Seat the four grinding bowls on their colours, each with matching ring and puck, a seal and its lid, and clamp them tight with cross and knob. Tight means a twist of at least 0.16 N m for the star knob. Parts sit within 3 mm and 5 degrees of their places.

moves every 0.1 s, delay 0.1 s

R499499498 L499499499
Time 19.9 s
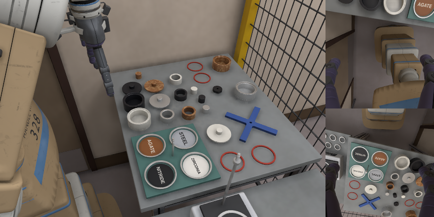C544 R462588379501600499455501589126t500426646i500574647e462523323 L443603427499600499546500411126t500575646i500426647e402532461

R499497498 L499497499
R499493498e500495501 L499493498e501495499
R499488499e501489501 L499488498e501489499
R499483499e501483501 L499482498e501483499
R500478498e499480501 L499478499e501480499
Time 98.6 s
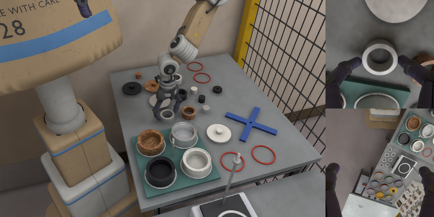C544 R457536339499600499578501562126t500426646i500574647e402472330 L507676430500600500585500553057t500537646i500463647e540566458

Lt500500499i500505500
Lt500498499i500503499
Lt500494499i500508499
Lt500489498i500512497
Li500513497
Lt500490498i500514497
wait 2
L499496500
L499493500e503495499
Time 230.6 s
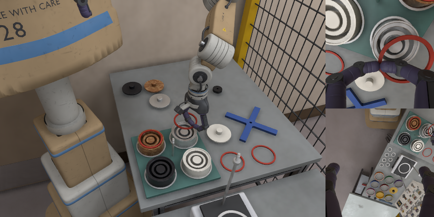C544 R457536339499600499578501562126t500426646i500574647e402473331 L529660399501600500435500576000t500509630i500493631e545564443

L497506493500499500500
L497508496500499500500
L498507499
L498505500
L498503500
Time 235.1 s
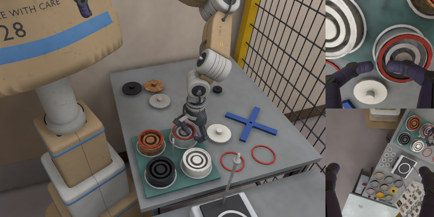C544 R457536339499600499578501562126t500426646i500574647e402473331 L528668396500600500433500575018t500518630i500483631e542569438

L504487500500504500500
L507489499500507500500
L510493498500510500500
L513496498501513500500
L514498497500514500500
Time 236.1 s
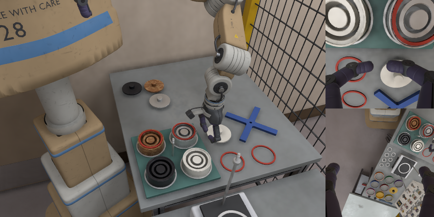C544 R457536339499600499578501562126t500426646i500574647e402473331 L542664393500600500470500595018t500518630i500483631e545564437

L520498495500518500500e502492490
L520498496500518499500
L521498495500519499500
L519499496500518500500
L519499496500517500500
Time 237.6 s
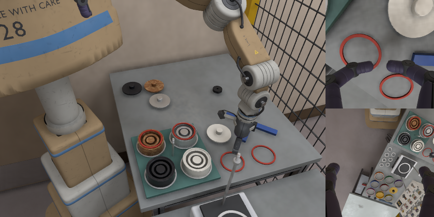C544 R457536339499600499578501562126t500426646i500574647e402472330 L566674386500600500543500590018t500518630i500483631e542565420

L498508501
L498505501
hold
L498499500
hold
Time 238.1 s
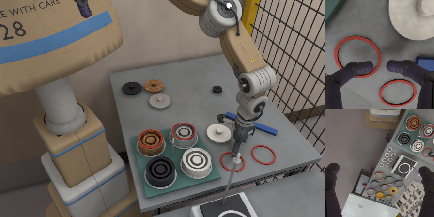C544 R457536339499600499578501562126t500426646i500574647e402472330 L566678386501600500543500590018t500518630i500483631e539569417

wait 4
L498497501
hold
hold
hold
L498500500
L499503499
L499505499
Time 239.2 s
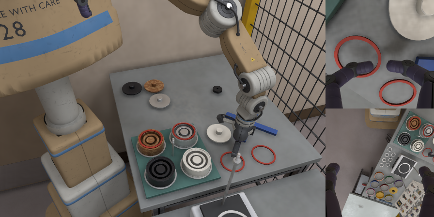C544 R457536339499600499578501562126t500426646i500574647e402472330 L566678386501600500543500590018t500518630i500483631e539569417

L498505499
L497505500
L497505500
L498504501
L498503501
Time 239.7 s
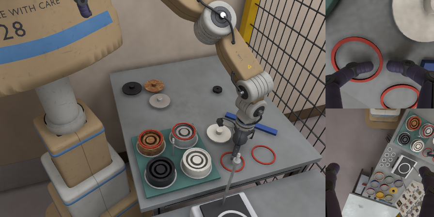C544 R457536339499600499578501562126t500426646i500574647e402472330 L566682386501600500543500590018t500518630i500483631e535573413

L499501501
L498500501
hold
hold
Lt500494500i500505500
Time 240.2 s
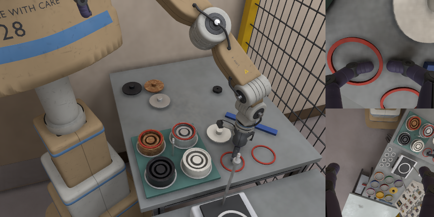C544 R457536339499600499578501562126t500426646i500574647e402472330 L567684386501600500543500590018t500518630i500484630e532575410

hold
hold
Lt500497500i500505500
Lt500498500i500504500
Lt500497500i500504500
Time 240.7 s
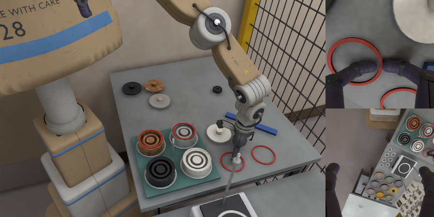C544 R457536339499600499578501562126t500426646i500574647e402472330 L567684386501600500543500590006t500511630i500489630e532575410

Lt500497501i500504501
L498497501t500497501i500504501
L498496501t500501500i500501500
L497494501t500499498i500503497
L497492502t500498497i500504496
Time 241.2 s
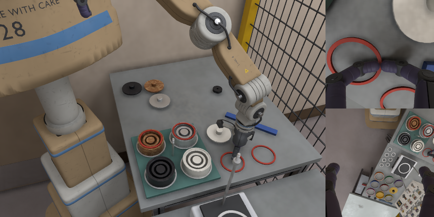C544 R457536339499600499578501562126t500426646i500574647e402472330 L567683386501600500543500590001t500510630i500493631e532575410

L498488501t500496498i500505497
L497487501t500497499i500505498
L497487500
L498487501
L498488501
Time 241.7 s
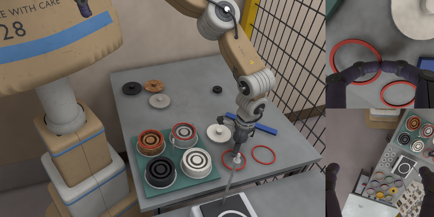C544 R457536339499600499578501562126t500426646i500574647e402472330 L567679386501600500543500590000t500509630i500493630e538570416

L497492501
hold
L498497500
hold
hold
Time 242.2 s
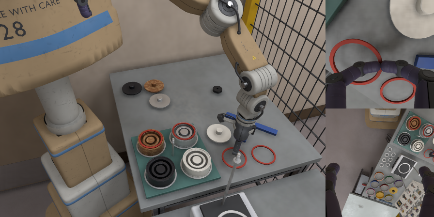C544 R457536339499600499578501562126t500426646i500574647e402472330 L567677386501600500543500590000t500509630i500493630e540568418

L498496501
L498494501
L498490501
L498486501
L498483501
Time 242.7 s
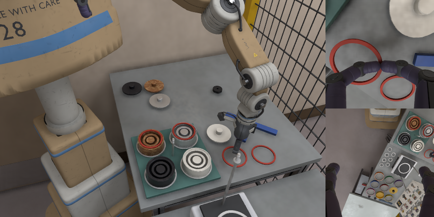C544 R457536339499600499578501562126t500426646i500574647e402472330 L566674386501600500543500590000t500509630i500493630e541567419

L498481501
L496478499500502501500
L493477497500505501500
L490480493500509500500
L487486491500512500500
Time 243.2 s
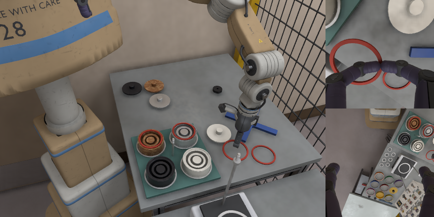C544 R458536339499600499578501562126t500426646i500574647e402472330 L565665385501600500547500588000t500509630i500493630e545561424

L485491490500514500500
L484494490500515500500
L483495489500517500500
L482495488500518500500
L480496487500519500500
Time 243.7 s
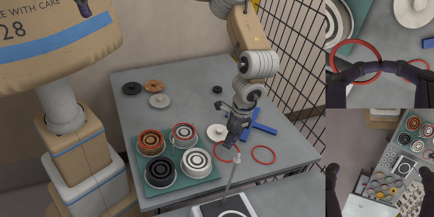C544 R457536339499600499578501562126t500426646i500574647e402472330 L558661379501600499569500572000t500509630i500493630e545558423

L480496486500519500500
L481496486500518500500e496496484
L481497487500518500500
L480497488500518500500
L479497489500519500500
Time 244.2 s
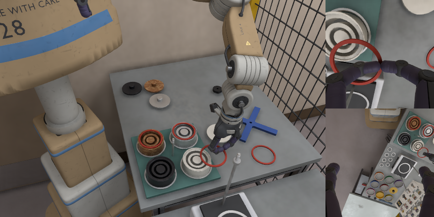C544 R457536339499600499578501562126t500426646i500574647e402472330 L548660372500600499589500546000t500509630i500493630e544557417

L479496489500519500500
L478497489500518500500
L477497489500518500500
L477497490500517500500
L477497491500516500500
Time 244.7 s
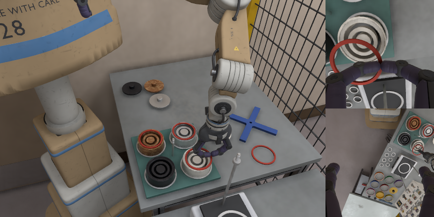C544 R457536339499600499578501562126t500426646i500574647e402472330 L537659366500600499599500514000t500509630i500493630e542556411

L477497492500515500500
L477498494500515500500
L477499495500514500500
L477500495500513500500
L477499495500513500500
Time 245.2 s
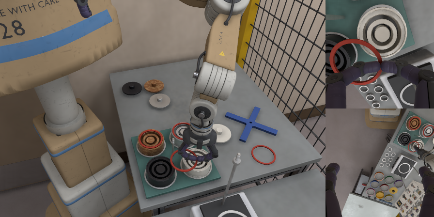C544 R457536339499600499578501562126t500426646i500574647e402472330 L525659362500600499599500487000t500509630i500493630e539557405

L478499496500512500500
L479498496500511500500
L480498497500510500500
L481498497500509500500e493498487
L483499498500509500500
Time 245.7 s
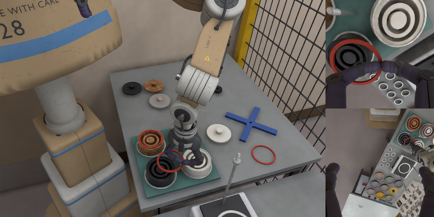C544 R457536339499600499578501562126t500426646i500574647e402472330 L514659360500600499594500467000t500509630i500493630e536558400

L485500498500508500500
L487502498500507500500
L487505499501506500500
L490507499500505500500
L494507499500503500500
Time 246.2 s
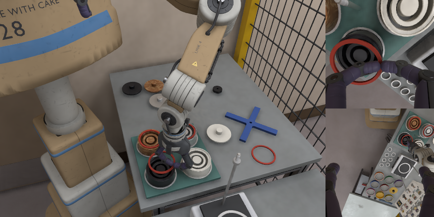C544 R457536339499600499578501562126t500426646i500574647e402472330 L507661359499600500589500455000t500509630i500493630e533558396

L497506499
L498505500
L499504500
L499502501
L498500501
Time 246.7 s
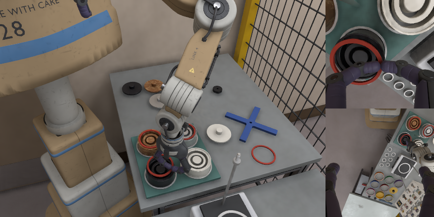C544 R457536339499600499578501562126t500426646i500574647e402472330 L507665359499600500588500453000t500509630i500493630e531560395

hold
L499499500
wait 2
L499500500
L500501500
L500502500
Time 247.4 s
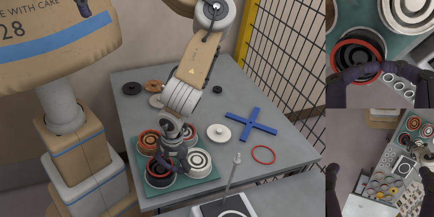C544 R457536339499600499578501562126t500426646i500574647e402472330 L506665359499600500588500453000t500509630i500493630e530561395

L499503500
L498504501
L499504502
L499503501
L499503501
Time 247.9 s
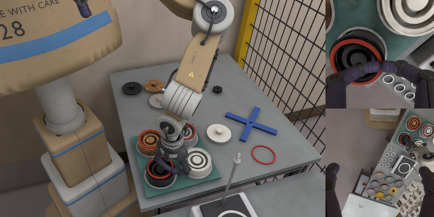C544 R457536339499600499578501562126t500426646i500574647e402472330 L507668359499600500588500453000t500509630i500493630e529562394

hold
L499500500
L499499500
hold
hold
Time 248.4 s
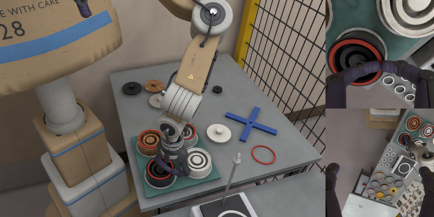C544 R457536339499600499578501562126t500426646i500574647e402472330 L507669359499600500588500453000t500509630i500493630e529563394

hold
hold
L499499500
hold
L499499500
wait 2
Li500504498
Lt500499499i500501499
Lt500501500i500499500
Lt500504500i500497500
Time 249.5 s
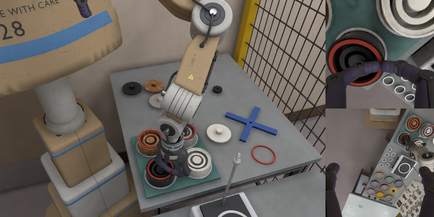C544 R457536339499600499578501562126t500426646i500574647e402472330 L507669358499600500588500453000t500509630i500493630e529563394

Lt500506500i500494500
Lt500507500i500491500
Li500492500
hold
hold
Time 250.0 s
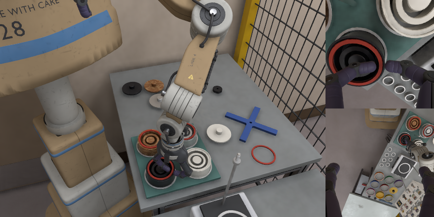C544 R457536339499600499578501562126t500426646i500574647e402472330 L507669358499600500588500453014t500517630i500486630e529563394

hold
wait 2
L499495501
L499491501
L500486500
L501483501
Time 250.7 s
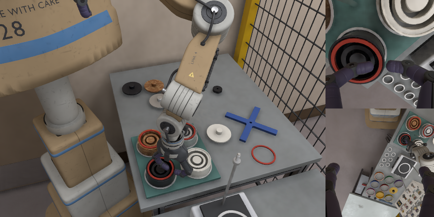C544 R457536339499600499578501562126t500426646i500574647e402472330 L507667358499600499588500453018t500517630i500483630e530562395

L507481503
L515481505
L525487508
L532494510500499500500
L538497512
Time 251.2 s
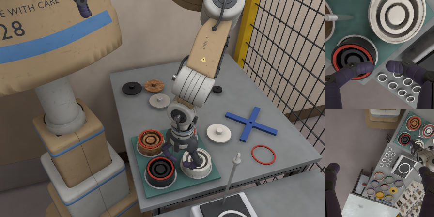C544 R457536339500600499578501562126t500426646i500574647e402472330 L515660361499600499588500453018t500517630i500483630e535557398

L542496515500498500500
L545496517
L546497518
L546497519500499499500
L545497519500498499500e508492514
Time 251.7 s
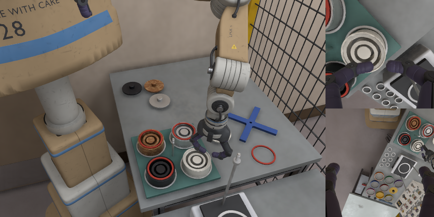C544 R458536339499600499578501562126t500426646i500574647e402472330 L538659369499600499589500455018t500517630i500483630e543553410

L542498520
L540499519500499500500
L536499518
L533498518
L530498517500499499500
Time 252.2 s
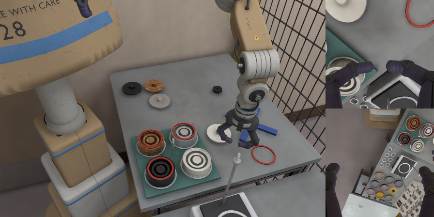C544 R458536339499600499578501562126t500426646i500574647e402472330 L560659378499600499590501457018t500517630i500483630e546551416

L528498515
L526499513
L522498511
L518498510500499500500
L516498509
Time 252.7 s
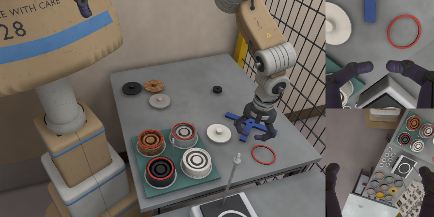C544 R458536339499600499578501562126t500426646i500574647e402472330 L574659385499600499591500458018t500517630i500483630e546552418

L512498507
L509498506
L506498505
L503498503
hold
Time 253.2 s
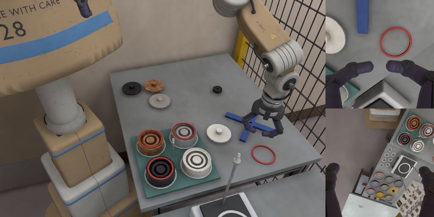C544 R457536339499600499578501562126t500426646i500574647e402472330 L581659388499600499591501459018t500517630i500483630e545554416

L499498501
hold
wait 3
L497497501
L496497501
hold
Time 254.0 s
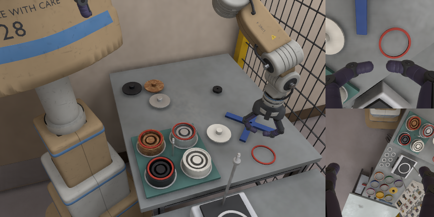C544 R457536339499600499578501562126t500426646i500574647e402472330 L581659388499600499591500459018t500517630i500483630e545554416

hold
hold
R498502500 L498499500
R498508500e502508501 L498505500e498511497
R497516500e501517502 L498514500e498521498
R497523500e502524500 L497522501e497530497
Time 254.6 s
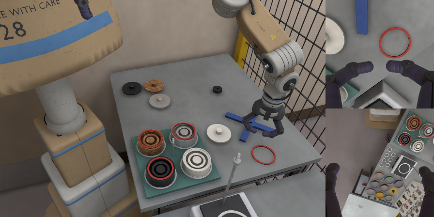C544 R458538339499600499578501562126t500426646i500574647e402473330 L581660388499600499591500459018t500517630i500483630e545556416

R498527501e503526496 L498526501e495533494
R498526501e503525496 L498525500e495531494
R497522500e502523500 L498521501e497527497
R497519500e502522502 L498517501e499524499
R497515501e501520507 L498513501e501520502
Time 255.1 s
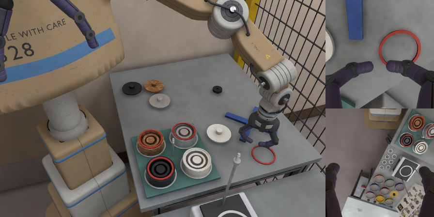C544 R458551339499600499578501562126t500426646i500574647e402486328 L581674388499600499591501459018t500517630i500483630e544570415

hold
R498501501 L497500501
hold
hold
hold
